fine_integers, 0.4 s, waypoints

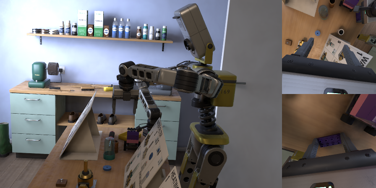R 279 16 13, 0 0 -100, 57 -82 0, 63. L 439 217 292, 3 -24 -97, -99 -14 0, 84. Base. Camera 461 1596 706, -7 -97 -23, -100 6 6
27883,1638,1333,29977,9308,46,6285,43864,21676,29180,22374,-19484,2701,8361,0,0,0

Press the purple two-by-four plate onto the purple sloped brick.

27432,1572,5409,29969,9336,46,5286,43864,21677,29179,22374,-19484,2701,8361,-1,-4,-2
